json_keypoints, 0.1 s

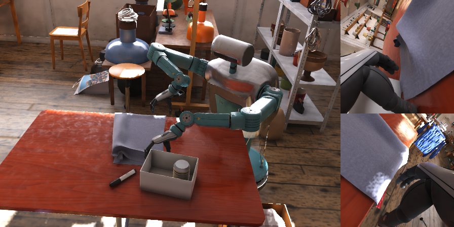R 523 -219 758, 0 0 -100, 71 -70 0, 80, tips 15 -1 125, 21 94 125, 4 94 125. L 818 88 765, 34 20 -92, -85 49 -21, 83, tips 15 3 124, 21 -94 125, 4 -95 125. Camera 1559 921 1684, -59 -61 -52, -74 67 5
{"right": {"points": [522.7, -218.6, 878.5, 487.3, -183.6, 758.4, 558.1, -254.0, 758.5], "thumb": [15.2, -0.6, 124.7], "index": [21.2, 94.5, 125.1], "middle": [4.4, 93.9, 125.3]}, "left": {"points": [776.9, 64.5, 875.7, 774.3, 113.2, 754.7, 861.4, 63.1, 776.2], "thumb": [15.0, 3.2, 123.7], "index": [21.3, -94.1, 125.3], "middle": [4.2, -95.1, 125.5]}}

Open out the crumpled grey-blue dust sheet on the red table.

{"right": {"points": [521.4, -220.3, 901.9, 485.9, -185.5, 781.8, 557.0, -255.6, 781.9], "thumb": [15.3, -0.7, 124.8], "index": [21.1, 94.0, 125.2], "middle": [4.5, 94.0, 125.2]}, "left": {"points": [771.9, 66.0, 900.0, 770.1, 109.6, 777.0, 856.8, 59.5, 801.0], "thumb": [15.5, 3.1, 123.7], "index": [21.1, -93.6, 125.5], "middle": [4.2, -94.1, 125.3]}}
